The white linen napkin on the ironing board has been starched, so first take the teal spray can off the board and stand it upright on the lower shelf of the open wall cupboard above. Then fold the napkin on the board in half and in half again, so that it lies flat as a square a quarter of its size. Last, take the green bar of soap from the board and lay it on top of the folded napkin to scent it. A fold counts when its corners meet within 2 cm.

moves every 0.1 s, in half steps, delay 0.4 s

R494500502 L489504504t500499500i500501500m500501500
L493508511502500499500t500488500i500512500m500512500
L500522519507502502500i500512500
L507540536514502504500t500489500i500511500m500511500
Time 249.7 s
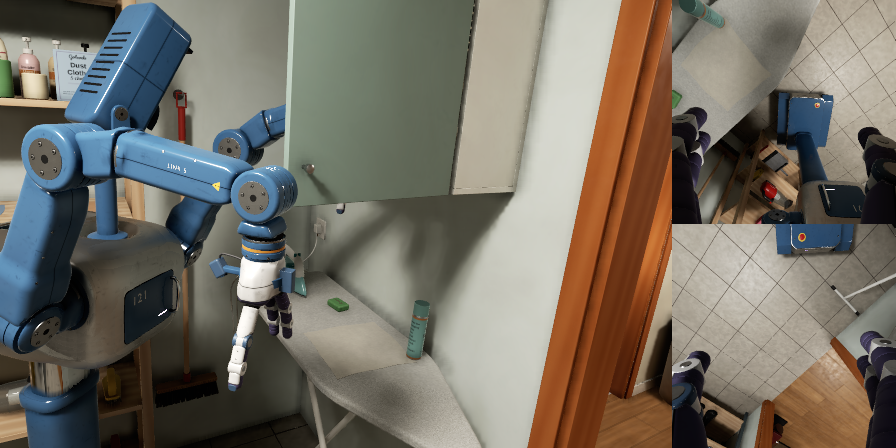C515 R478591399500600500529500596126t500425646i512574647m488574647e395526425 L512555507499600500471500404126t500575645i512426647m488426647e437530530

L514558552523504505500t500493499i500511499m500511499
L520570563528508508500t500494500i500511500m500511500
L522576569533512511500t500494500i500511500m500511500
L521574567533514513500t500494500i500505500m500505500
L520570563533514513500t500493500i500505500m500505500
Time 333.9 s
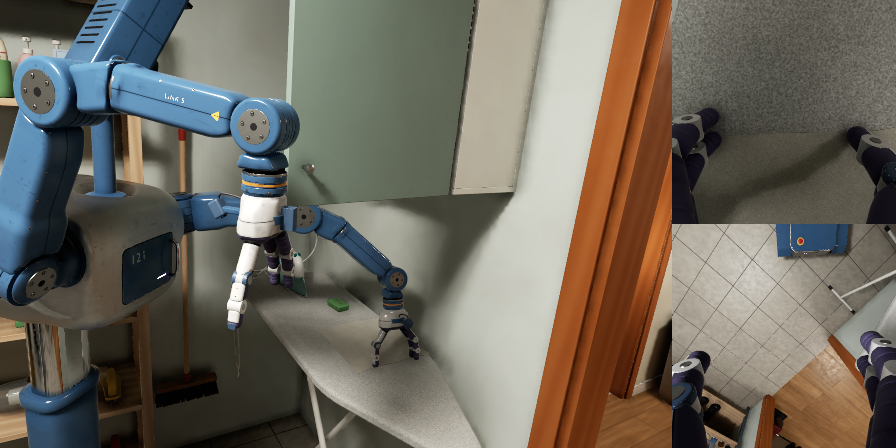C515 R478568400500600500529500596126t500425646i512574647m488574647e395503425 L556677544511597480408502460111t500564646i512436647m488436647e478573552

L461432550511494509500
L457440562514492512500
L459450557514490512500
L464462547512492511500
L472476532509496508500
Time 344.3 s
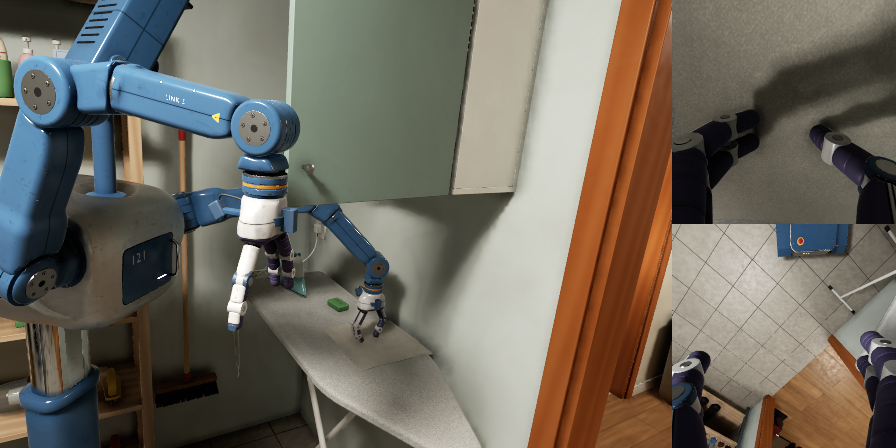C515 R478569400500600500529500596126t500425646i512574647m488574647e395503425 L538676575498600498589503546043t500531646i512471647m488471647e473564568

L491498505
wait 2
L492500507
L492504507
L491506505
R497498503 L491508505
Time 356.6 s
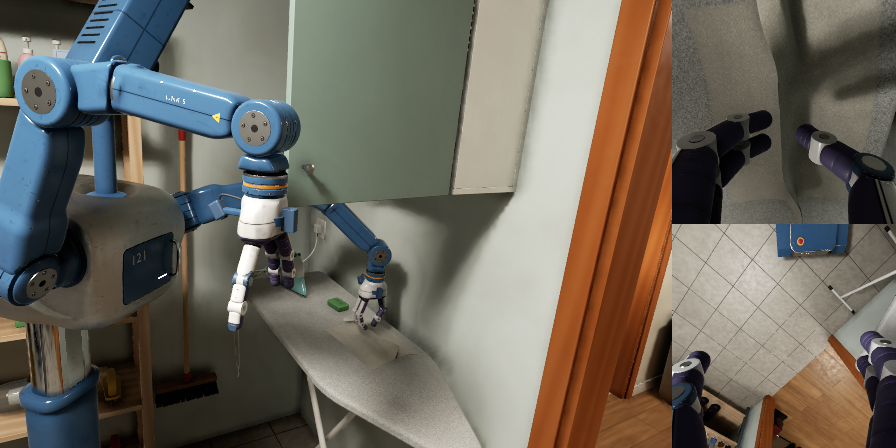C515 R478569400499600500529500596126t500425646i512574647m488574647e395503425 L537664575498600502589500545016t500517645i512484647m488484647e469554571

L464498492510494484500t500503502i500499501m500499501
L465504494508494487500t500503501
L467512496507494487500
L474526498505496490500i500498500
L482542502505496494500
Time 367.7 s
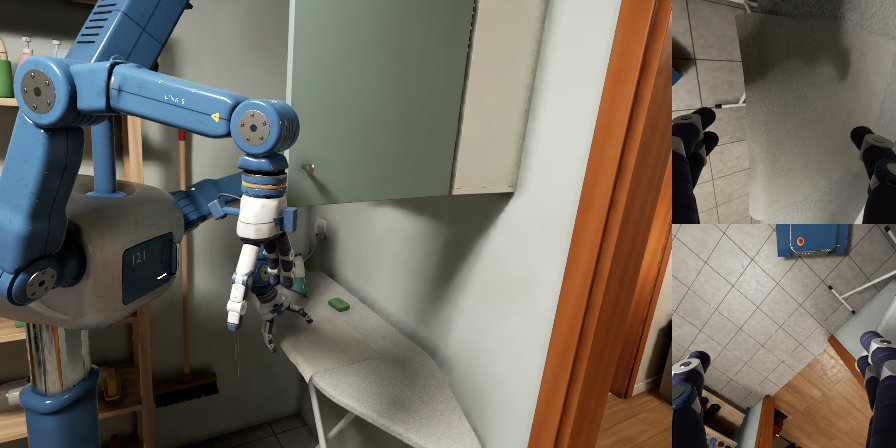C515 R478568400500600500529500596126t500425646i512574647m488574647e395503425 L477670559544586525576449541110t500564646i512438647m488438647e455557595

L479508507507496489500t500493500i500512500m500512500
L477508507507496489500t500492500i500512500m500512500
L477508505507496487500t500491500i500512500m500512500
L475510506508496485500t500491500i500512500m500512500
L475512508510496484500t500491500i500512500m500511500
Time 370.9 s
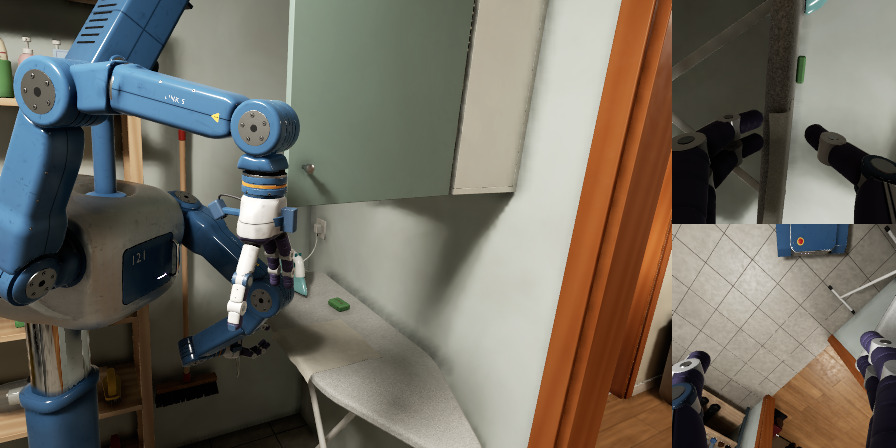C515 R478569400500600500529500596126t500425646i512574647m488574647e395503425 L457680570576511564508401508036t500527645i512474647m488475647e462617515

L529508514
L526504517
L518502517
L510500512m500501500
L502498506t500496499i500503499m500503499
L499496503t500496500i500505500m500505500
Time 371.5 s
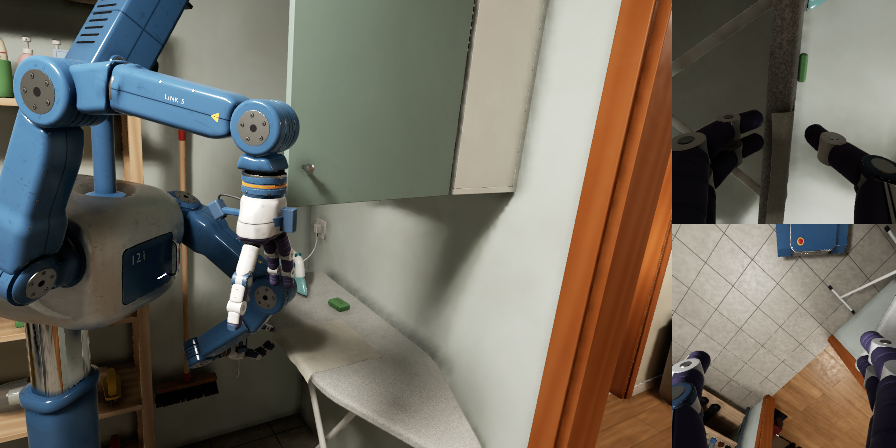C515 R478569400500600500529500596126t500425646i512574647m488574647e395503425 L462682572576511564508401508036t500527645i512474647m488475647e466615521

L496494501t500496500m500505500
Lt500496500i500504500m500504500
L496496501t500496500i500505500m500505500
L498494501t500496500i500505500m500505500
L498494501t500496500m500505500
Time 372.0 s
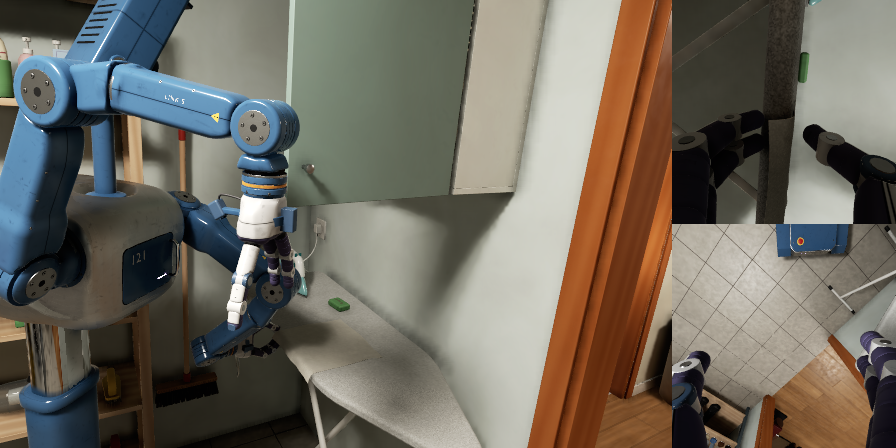C515 R478569400500600500529500596126t500425646i512574647m488574647e395503425 L465682574576511564508401508030t500524645i512477646m488477646e467614524

L497494503t500496500i500505500m500505500
L497496503t500496500i500505500m500505500
L499496503t500496500i500505500m500505500
Lt500496501i500505500m500505500
Lt500496501i500505500m500506500
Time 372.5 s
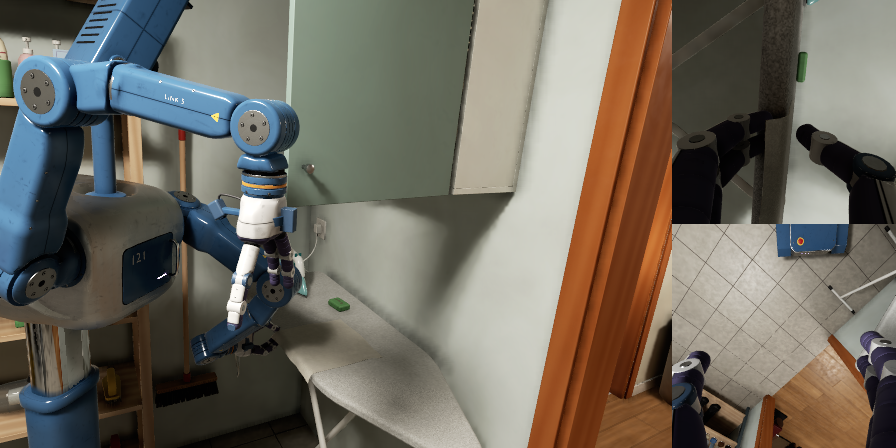C515 R478568400500600500529500596126t500425646i512574647m488574647e395503425 L465680574576512564508401508018t500518645i512483646m488483647e467613524

L499498503t500496500i500505500m500506499
Lt500494500i500505500m500507499
Lt500494500i500505500m500506500
Lt500495500i500505500m500506500
Lt500494500i500505500m500506500
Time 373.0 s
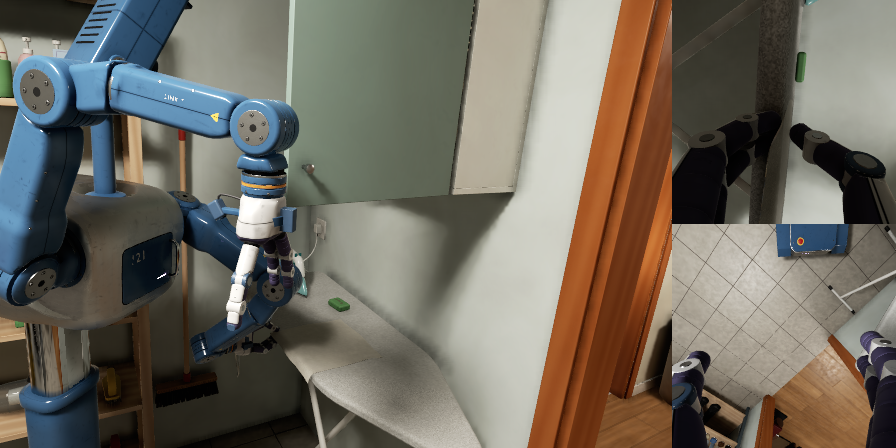C515 R478568400500600500529500596126t500425646i512574647m488574647e395503425 L465680574576512564508401508007t500512646i512490647m488486647e468613523

Lt500493499i500506499m500507499
Lt500497499m500508499
Li500504498
Lm500509498
Lt500495498i500504498m500505498
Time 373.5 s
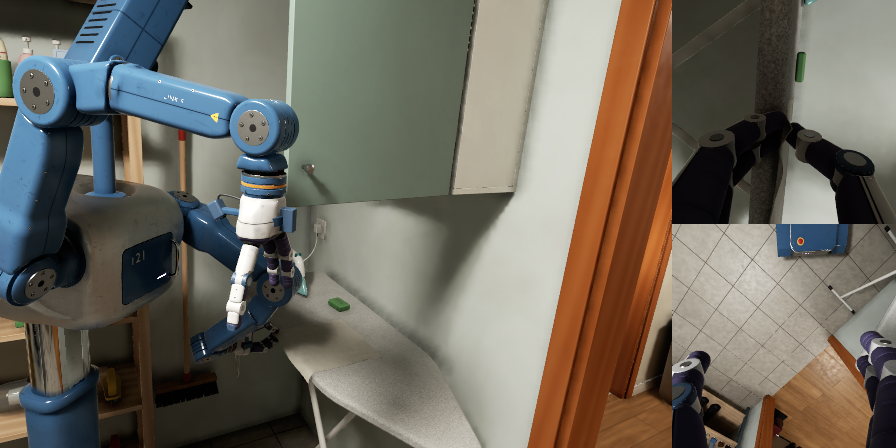C515 R478568399500600500529500596126t500425646i512574647m488574647e395503425 L464680574576512564508401508000t500508647i512494648m488490648e468613523

Lt500490496i500508497m500508497
Lt500485493i500512495m500511495
Lt500483492i500514494m500514494
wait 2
Lt500484492
hold
L501500502502498499500
L498498501506498505500
L498498501512498511500
L498498501517498520500m500512495
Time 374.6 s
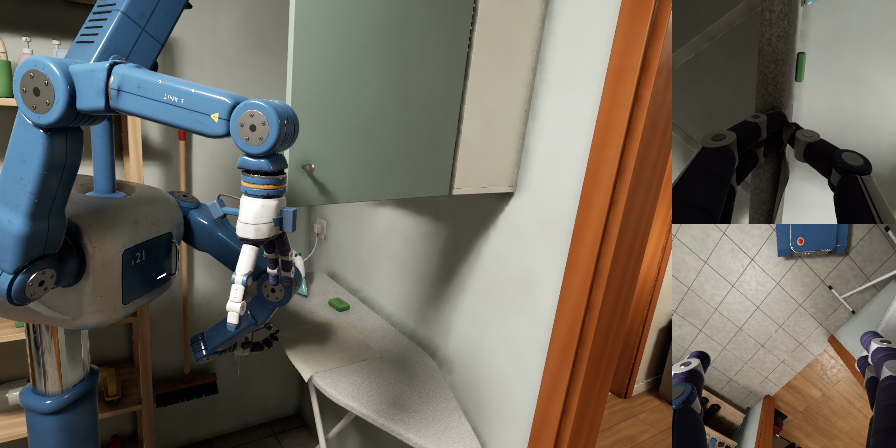C515 R478568400500600500529500596126t500425646i512574647m488574647e395503425 L464680574576512564508401508000t500507647i512494648m488492647e468613523

L497496499522498524500
L497494499525498526500
L498494501524496524500t500486493i500512495m500509496
L498494501522496524500t500489495i500509496m500506497
L500492500523498526500t500491496i500508497m500505498
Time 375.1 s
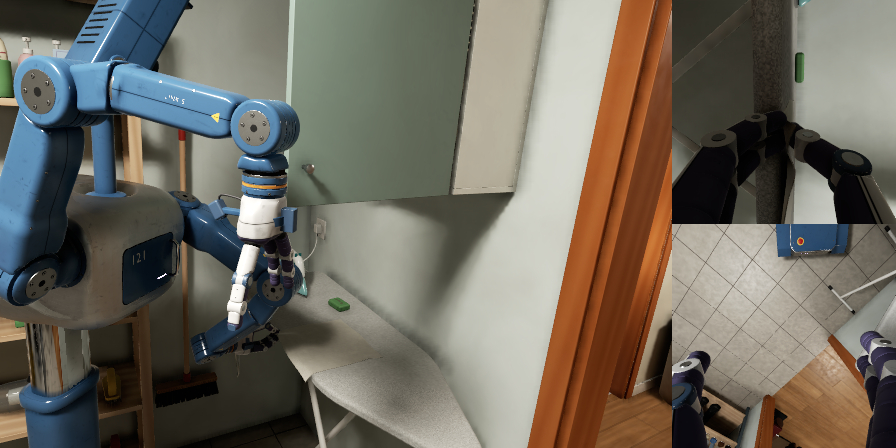C515 R478569400500600500529500596126t500425646i512574647m488574647e395503425 L465679574574513566519402498000t500507647i512495648m488494647e468611521

L500492500525498526500
L499492498525498526500
L500492500525498526500t500490495i500508496m500506497
L500492500525496526500t500491496
L502490499526496523500m500506498
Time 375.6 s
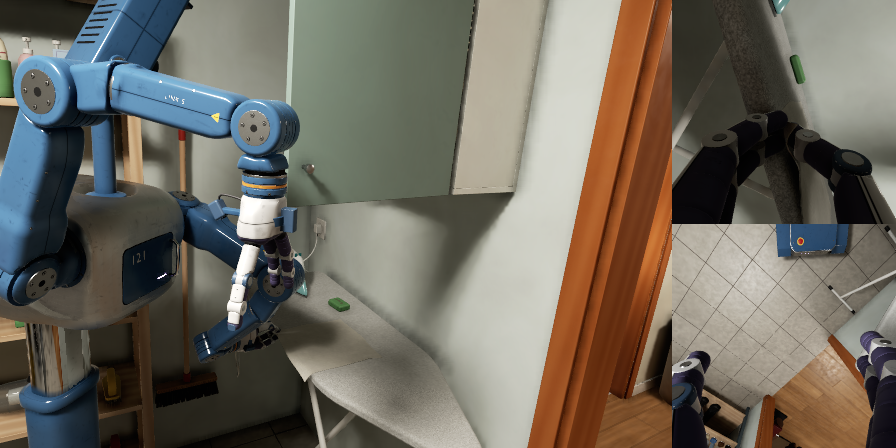C515 R478569400500600500529500596126t500425646i512574647m488574647e395503425 L465678574569515570542412478000t500507647i512495648m488494647e469607518

L501490497526498523500
L501488497526498523500
L504486499526498523500
L506482498528498523500
L505476494527500521500
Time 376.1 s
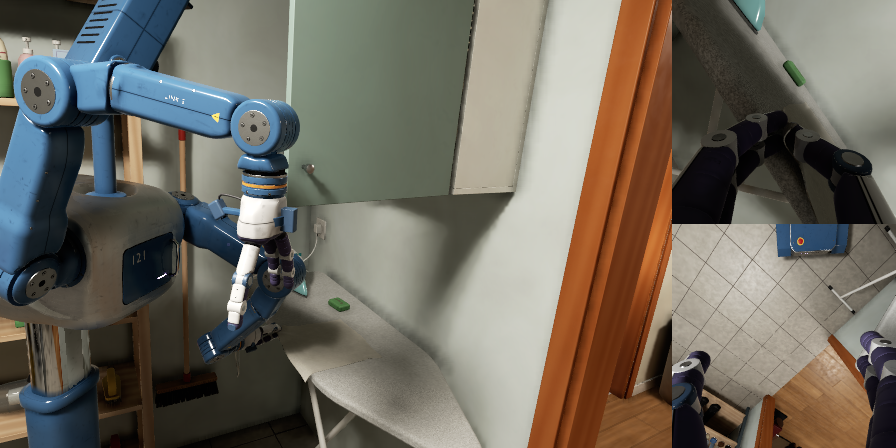C515 R478569400500600500529500596126t500425646i512574647m488574647e395503425 L466676573564513576561431460000t500507647i512495648m488494647e469603514

L509466489531502518500
L512458486531504513500
L517452480532506509500
L519452473528508504500
L514466477521506502500
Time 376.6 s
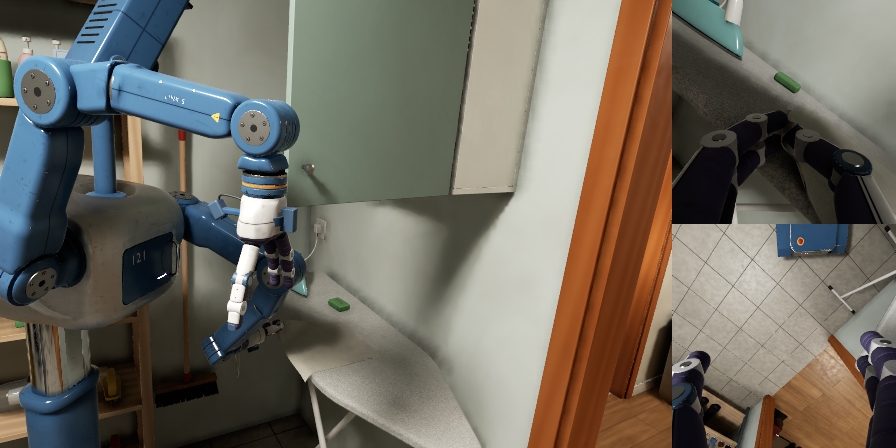C515 R478569400500600500529500596126t500425646i512574647m488574647e395503425 L468670572562507578573457446000t500507647i512495648m488494647e469599511

L507480483515504502500
L503492491
L501496496504502501500
hold
hold
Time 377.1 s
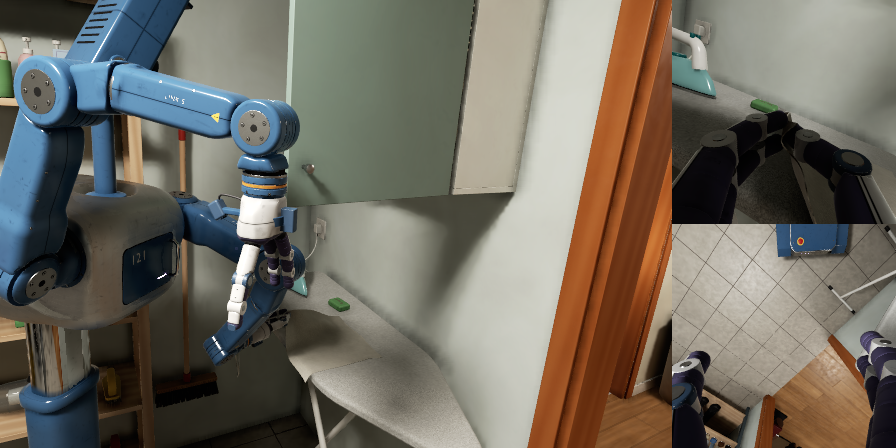C515 R478569400500600500529500596126t500425646i512574647m488574647e395503425 L473660566566492575572477435000t500507647i512495648m488494647e468595506

hold
hold
hold
hold
hold
hold
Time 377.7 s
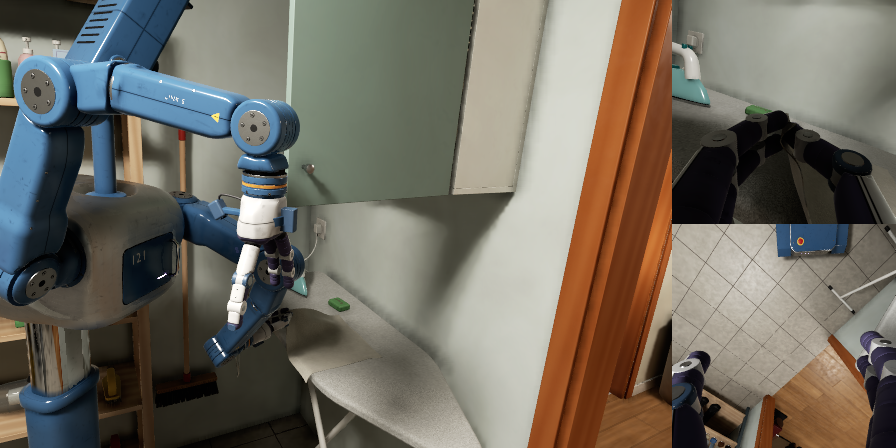C515 R478569400500600500529500596126t500425646i512574647m488574647e395503425 L474659565567490574571480433000t500507647i512495648m488494647e468595506

hold
L498500492504494501500
L500500485509486503500
L505500475517482507500
L509500468524482511500
L513500467528488514500
L515500468527494519500
L516500472526502523500
L516500476525508526500
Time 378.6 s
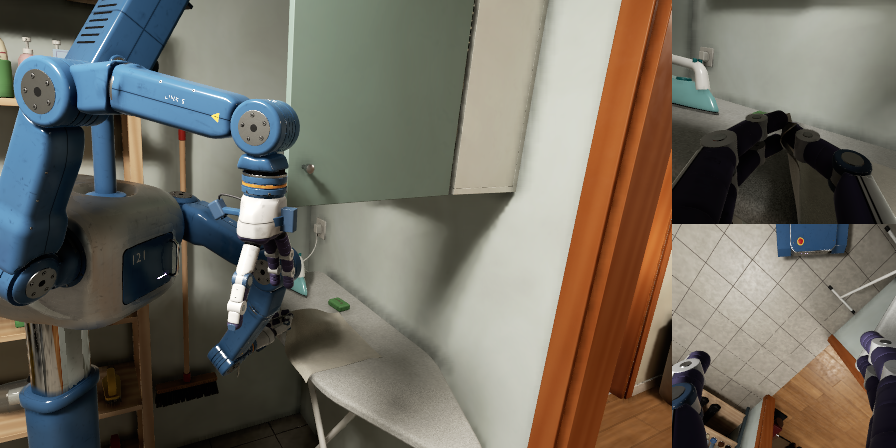C515 R478569400500600500529500596126t500425646i512574647m488574647e395503425 L475659560559483579579491440000t500507647i512495648m488494647e465594501

L516500478521512527500
L517500480519514526500
L515500481517516526500
L514500483517518526500
L514498483517520528500
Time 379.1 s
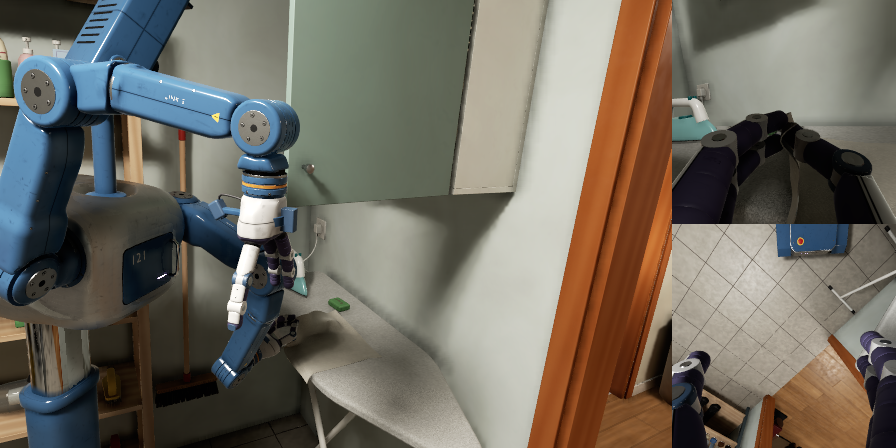C515 R478569400500600500529500596126t500425646i512574647m488574647e395503425 L481659553564478573576522439000t500507647i512495648m488494647e463596499

L514498485517518528500
L512500486515518527500
L513500488515518527500
L513500488517520526500
L511500488517518526500
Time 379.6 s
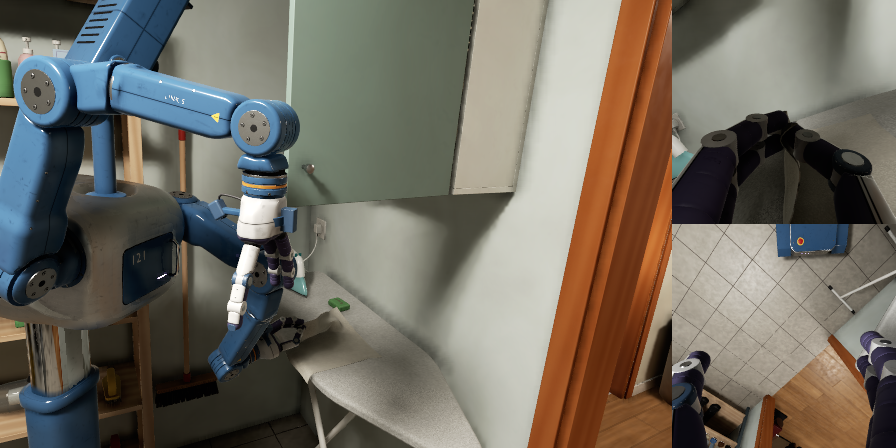C515 R478569400500600500529500596126t500425646i512574647m488574647e395503425 L486659547580485559557549434000t500507647i512495648m488494647e464594499

L507500489515518527500
L507498487515518527500
L505500488517518526500
L503502489519518526500
L501504489520518525500
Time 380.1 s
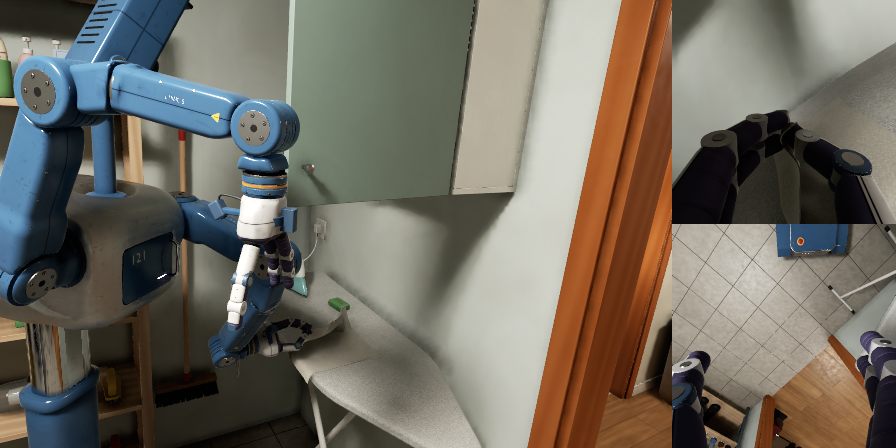C515 R478569400500600500529500596126t500425646i512574647m488574647e395503425 L491660543590499543532570436000t500507647i512495648m488494647e466589501

L496506489520518523500
L490510488522516523500
L488514487525516519500
L486520483528516516500
L488526481527516512500
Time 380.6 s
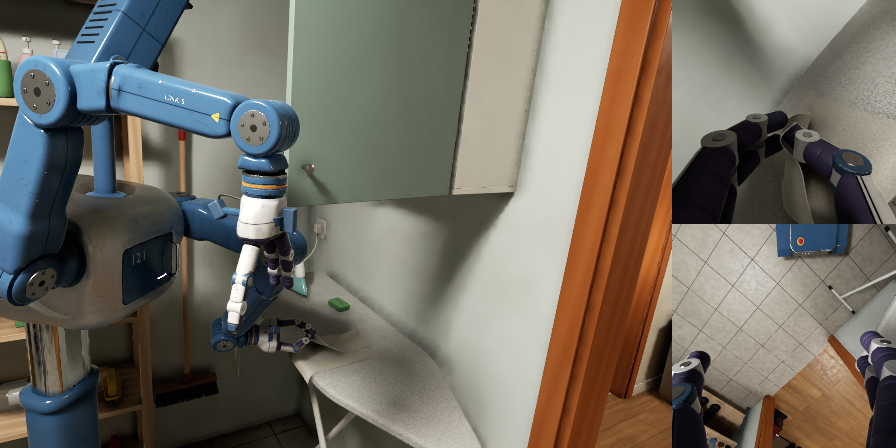C515 R478569400500600500529500596126t500425646i512574647m488574647e395503425 L492661540595515528503584446000t500507646i512495648m488494647e469583505

L493526479523514507500
L500524479518510503500
L502516485513506500500
L500508492506504500500
hold
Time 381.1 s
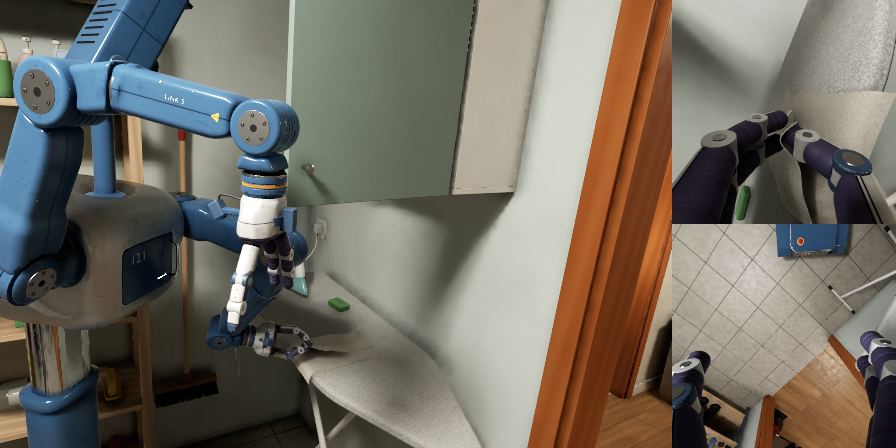C515 R478569400500600500529500596126t500425646i512574647m488574647e395503425 L490667535596522519485594469000t500507646i512495648m488494647e469586505

hold
hold
L496500501
hold
L496500499
L500506494501498496500
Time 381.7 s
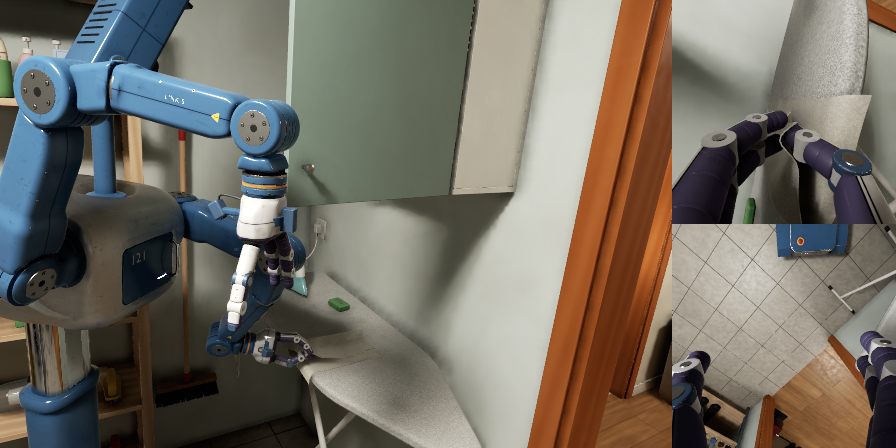C515 R478569400500600500529500596126t500425646i512574647m488574647e395503425 L491669532596521517484595475000t500507646i512495648m488494647e468588504

L502514487501498491500
L502518480501498491500
L504518480503498491500
L502518479505498490500
L498518480508496491500
L493516483512494492500
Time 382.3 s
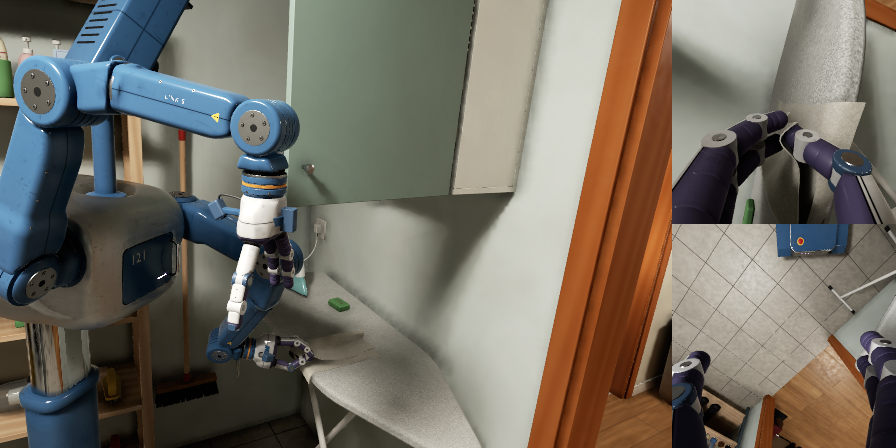C515 R478569400500600500529500596126t500425646i512574647m488574647e395503425 L492672529597516518488596476000t500507646i512495648m488494647e466592501

L489512487517494493500
L486508496515494493500
L485506505509492495500
L483504507496492493500
L483502505483496493500
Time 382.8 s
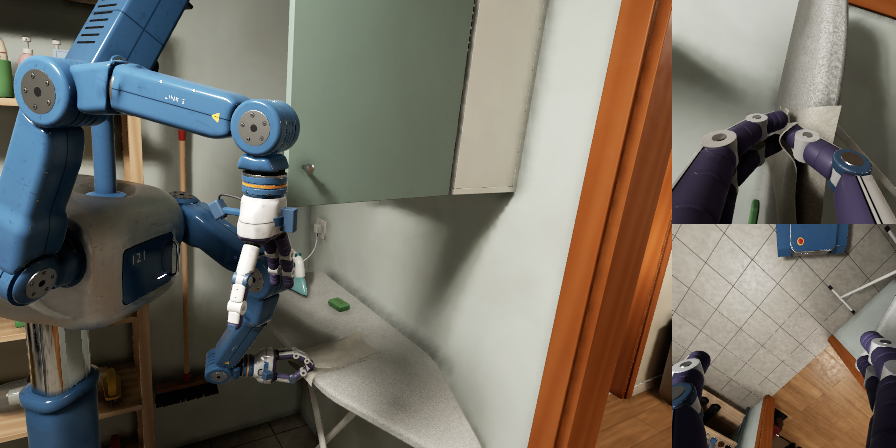C515 R478569400500600500529500596126t500425646i512574647m488574647e395503425 L493676524597506523497599485000t500507646i512495648m488494647e461599497

L485502505481498493500
L489500504486498496500
L492500502493498498500
hold
hold
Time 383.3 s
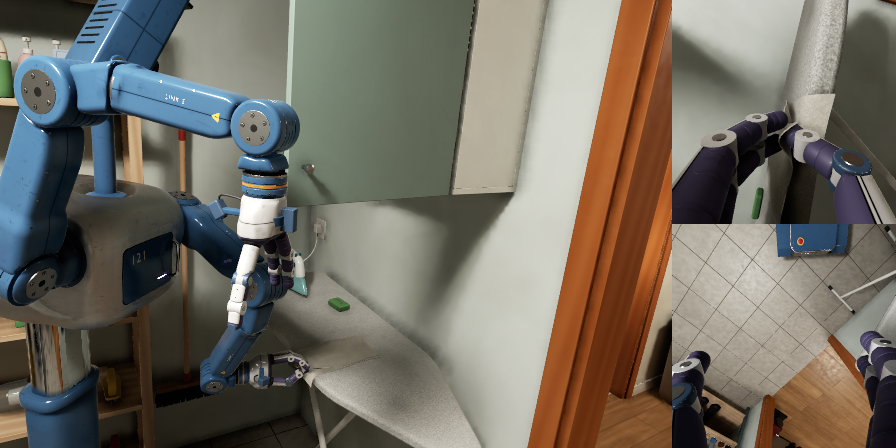C515 R478569400500600500529500596126t500425646i512574647m488574647e395503425 L489677525596502527504598480000t500507646i512495648m488494647e459603496

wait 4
L497498499
L501496496503500501500
L502496493506500505500
L504496492508500504500
L502496493507500502500
L500496494505500503500
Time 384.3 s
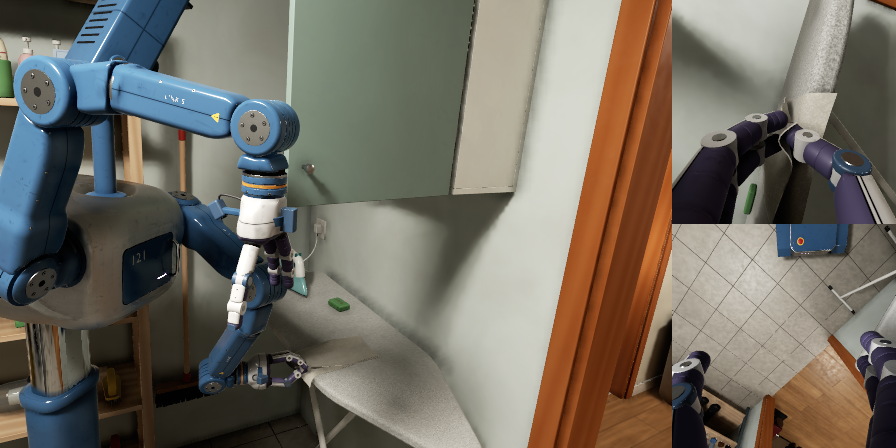C515 R478569400500600500529500596126t500425646i512574647m488574647e395503425 L489677525596502528504597477000t500507646i512495648m488494647e459602495

hold
hold
hold
hold
hold
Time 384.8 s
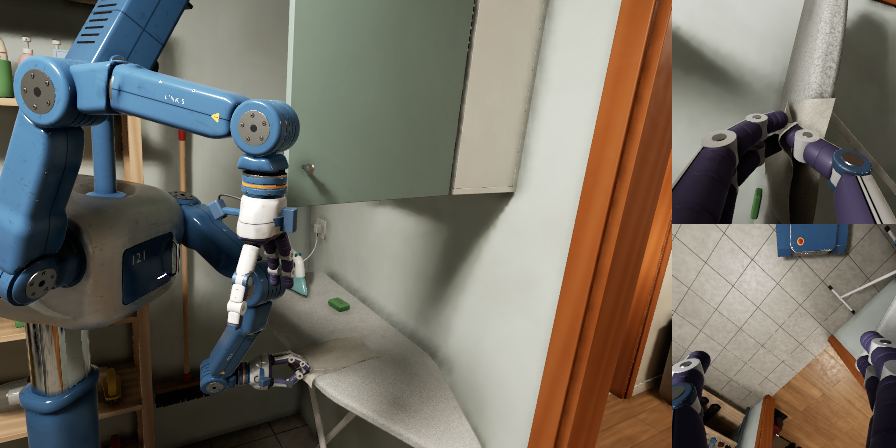C515 R478569400500600500529500596126t500425646i512574647m488574647e395503425 L490677523596503527501599483000t500507646i512495648m488494647e458600494

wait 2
L496498501t500493496i500506497m500505497
L498496501t500497497i500502498m500502498
L498494501t500507499i500492499m500493499
L496494501t500504500i500495500m500496500
L496494499t500513500i500486499m500487500
L496494499t500506500i500493500m500494500
L496494501t500508500i500492500m500493500
L496494501
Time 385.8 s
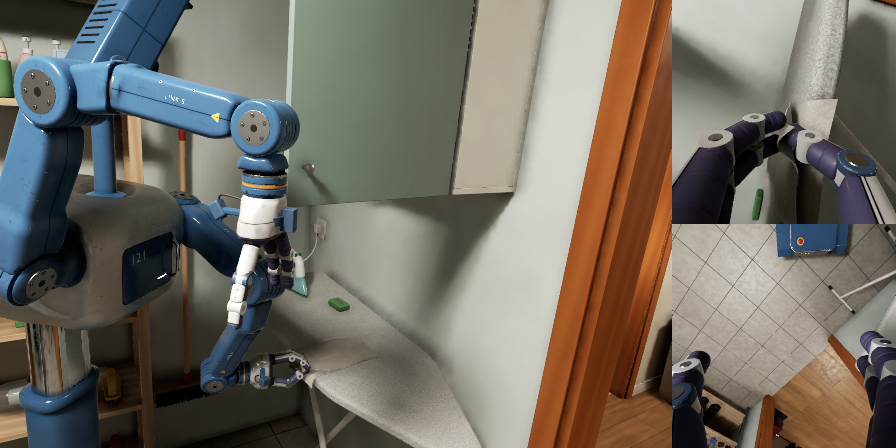C515 R478569400500600500529500596126t500425646i512574647m488574647e395503425 L491676523596503527501599483003t500511645i512491647m488490646e458599493

L491496497498502501500
L485500492499508503500t500503500i500497500m500497500
L476504491499512504500m500497500
L470508491497516505500
L470516493497516505500
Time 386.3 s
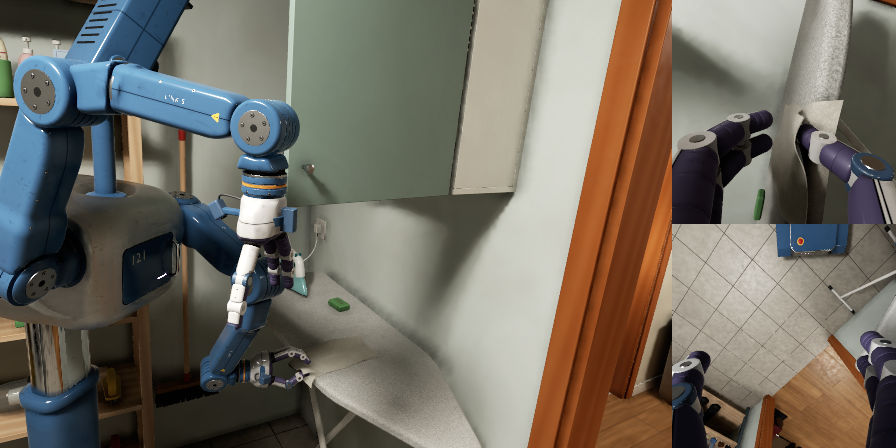C515 R478569400500600500529500596126t500425646i512574647m488574647e395503425 L490675523596504527501598483021t500520646i512481647m488482646e458598492

L474524498499512503500
L482520502499508503500
L488512502492504500500t500506500i500494500m500494500
L494504500459498496500t500508500i500492500m500492500
L496502499422492491500
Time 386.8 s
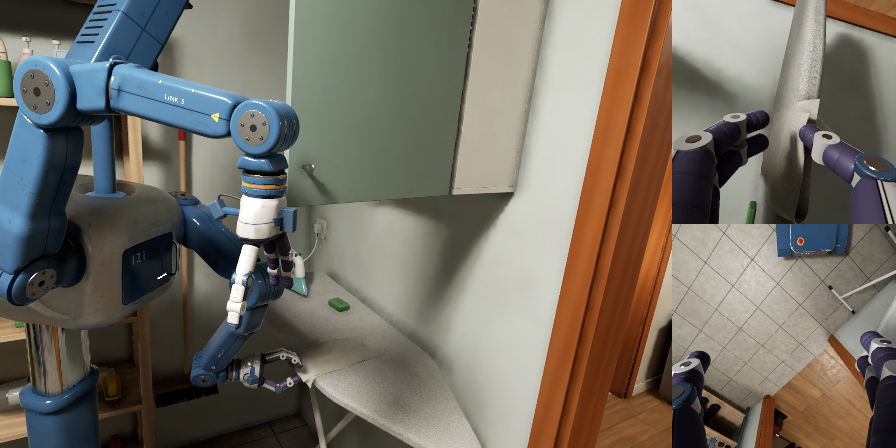C515 R478569400500600500529500596126t500425646i512574647m488574647e395503425 L484678520599508514495598482026t500522646i512479647m488479646e457603494

L496498501403490486500
L496498501399490486500i500498500
L496498501400492487500
L496500501400492487500
L496500501401490485500
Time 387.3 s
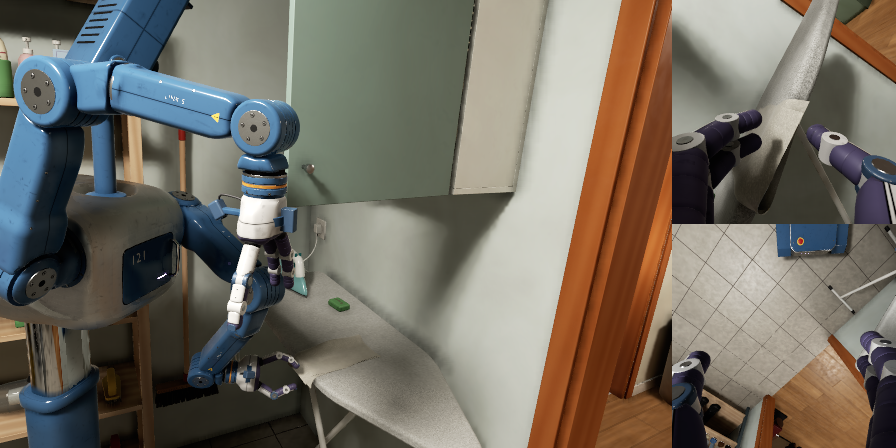C515 R478569400500600500529500596126t500425646i512574647m488574647e395503425 L483680520599509513501579439041t500530646i512472647m488472647e457605495

L496498501402490487500
L496498501397490486500
L496498501400490487500
L496500501399490486500
L496498501402490487500
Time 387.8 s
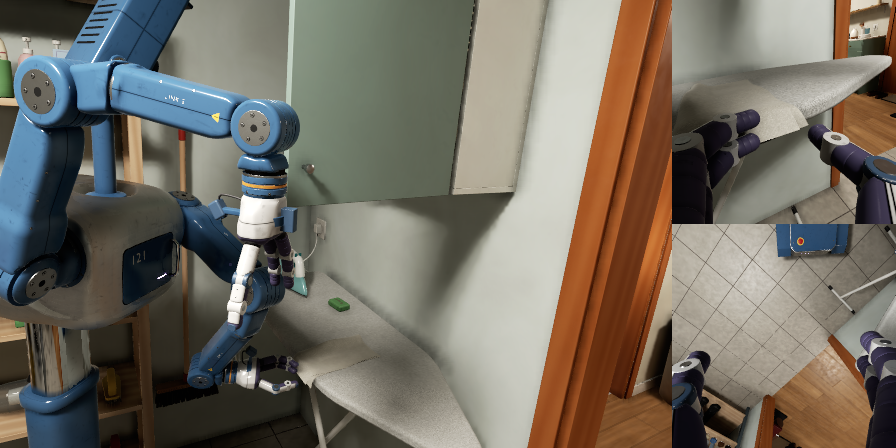C515 R478569400500600500529500596126t500425646i512574647m488574647e395503425 L483680520599509512512499401042t500530646i512471647m488471647e458605496

L496498501400490487500
L498498501400492487500
L498500501399490486500
L497500503406490488500
L496498501441494491500
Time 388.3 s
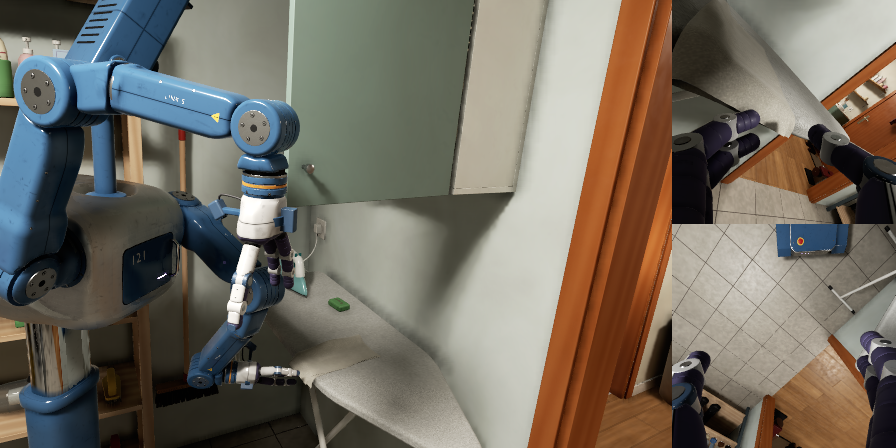C515 R478569400500600500529500596126t500425646i512574647m488574647e395503425 L483680520599509513515420442042t500530646i512471647m488471647e457605495

L496498501476498497500
hold
hold
L499502504500494500500
L505506509500490500500
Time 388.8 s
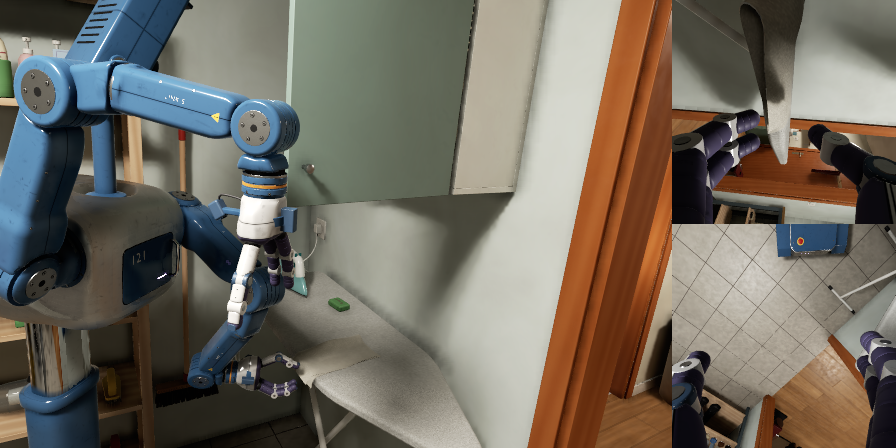C515 R478569400500600500529500596126t500425646i512574647m488574647e395503425 L483680520599509512509400503042t500530646i512471647m488471647e458605496

L514508510500488500500
L521508512500486500500
L524504511
L524500509
L519500509
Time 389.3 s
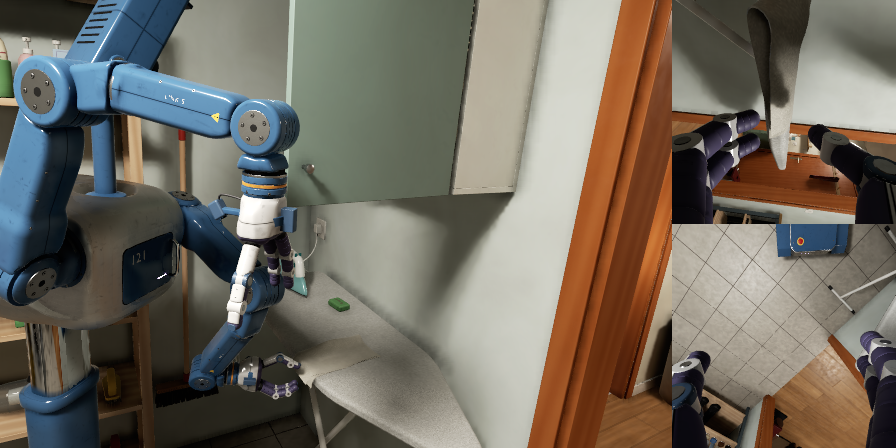C515 R478569400500600500529500596126t500425646i512574647m488574647e395503425 L485681521598509518509400503042t500530646i512471647m488471647e458605495

L510500505t500499500
L501496504t500495499i500503499m500503499
Lt500495500i500505500m500505500
L496496501t500495500
L496494501t500495500i500504500m500504500
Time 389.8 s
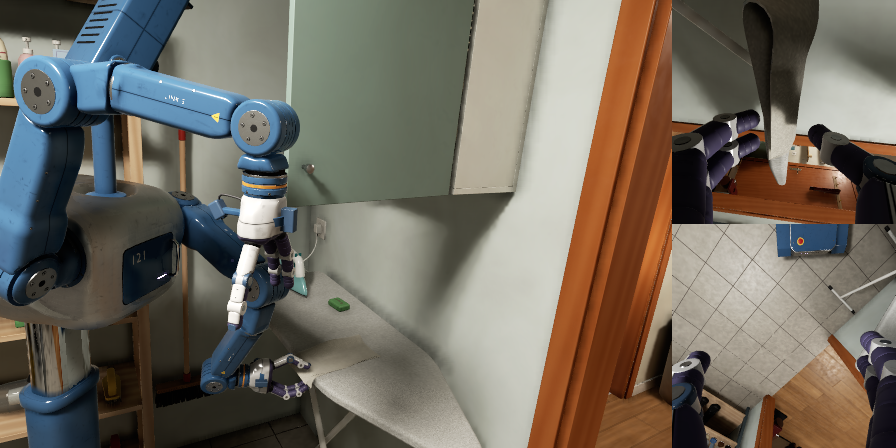C515 R478569400500600500529500596126t500425646i512574647m488574647e395503425 L491682524597509522509400504042t500530646i512471647m488471647e460603498

L496494499t500496500i500505500m500504500
L496494499t500495500i500505500m500505500
L494494500t500495500i500505500
L491494499t500495500i500505500m500504500
L491494497t500495500i500505500m500504500
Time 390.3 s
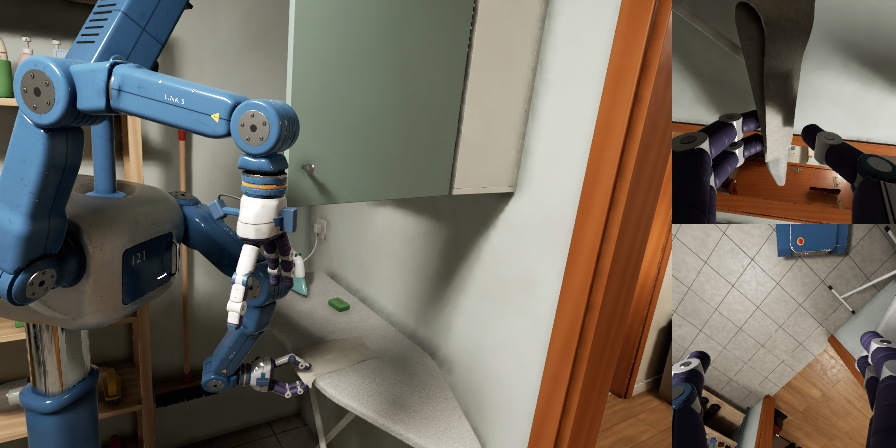C515 R478569400500600500529500596126t500425646i512574647m488574647e395503425 L491681524597509521509400503029t500523645i512477646m488477646e461602498

L491494499t500495500i500505500m500504500
L491496499t500495500i500505500m500504500
L491496499i500505500m500504500
Lm500504500
Li500501500m500501500
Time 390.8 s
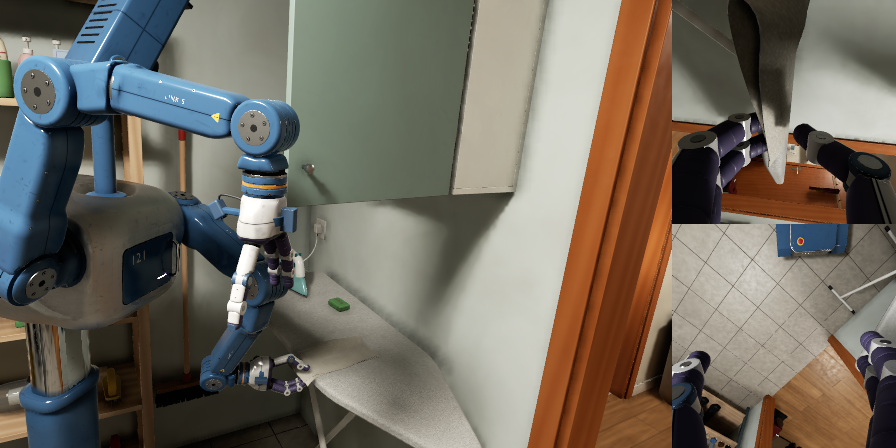C515 R478569400500600500529500596126t500425646i512574647m488574647e395503425 L490680523597509521509400504015t500515645i512484647m488483646e460601496

Lt500495498i500503499m500503499
Lt500496500i500505500m500504500
L494498502t500496500
Lt500497501i500504500m500504500
Lt500496500i500505500m500505500
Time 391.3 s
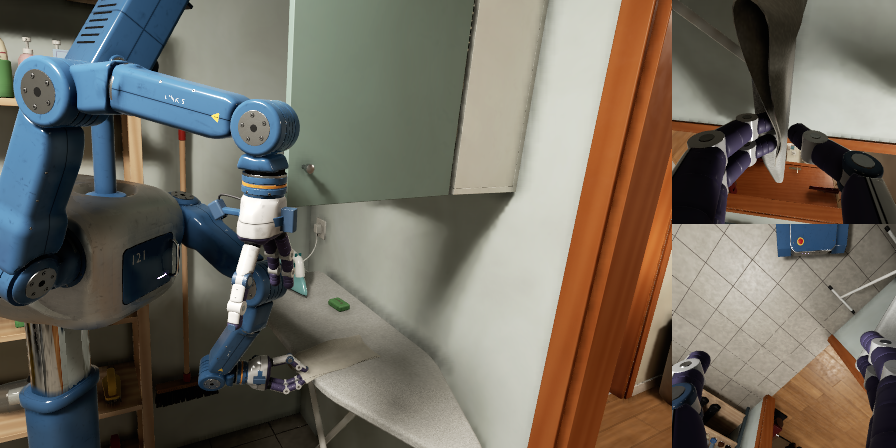C515 R478569400500600500529500596126t500425646i512574647m488574647e395503425 L489680522597509521509400504007t500511645i512489646m488487646e459601495

Lt500495500i500506500m500505500
Lt500499499i500507499m500506499
Lt500499499i500509498m500507499
Li500508498m500508499
Lm500508499
Lt500495498i500505498m500504498
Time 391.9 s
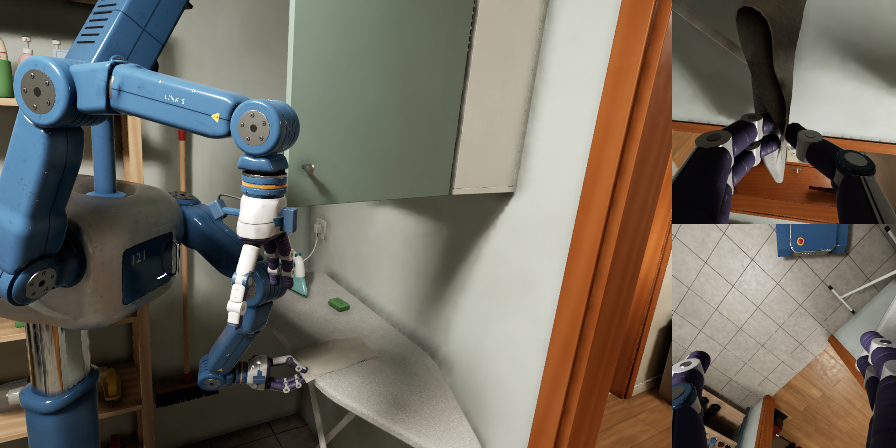C515 R478569400500600500529500596126t500425646i512574647m488574647e395503425 L489679523597509521509400503001t500509647i512492649m488490648e459601495

Lt500489496i500509496m500507496
Lt500484493i500513494m500511494
Lt500482492i500515493m500513494
hold
hold
hold
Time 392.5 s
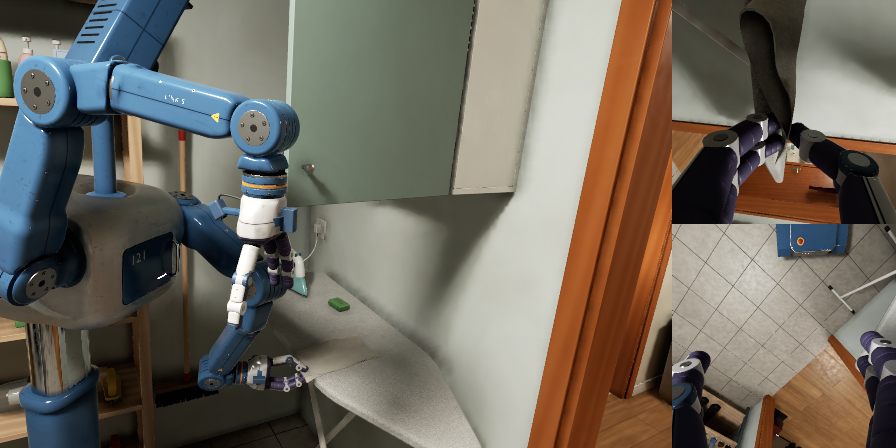C515 R478569400500600500529500596126t500425646i512574647m488574647e395503425 L489679523597509521509400504000t500511647i512495649m488493648e459601495

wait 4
L499492503494504500500
L499482504485508500500
L503470510478512503500
L509462514473514506500
L512458517473510515500
L514454517476506522500
L514456517481502527500
L516460516485498532500
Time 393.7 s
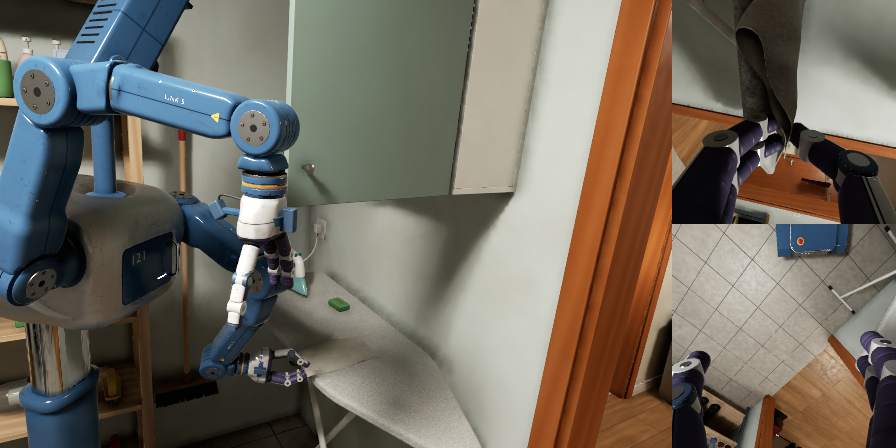C515 R478569400500600500529500596126t500425646i512574647m488574647e395503425 L491674524598514512512402517000t500511647i512494649m488493648e464595499

L516466516490494535500
L516468516494492533500
L513470515496492535500
L515472514496490535500
L515474514496490535500
